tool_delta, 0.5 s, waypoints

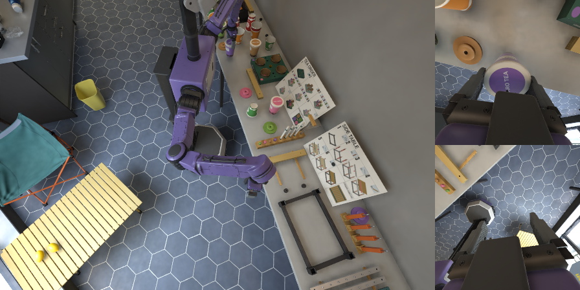R 141 833 195, 0 100 0, -17 0 -99, 94. L 103 1119 1391, 0 100 0, 34 0 -94, 91. Base. Camera 1264, 0 91 41, 100 0 0

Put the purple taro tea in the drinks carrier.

R499500500500500500500 L628624444500500500492 B500500500
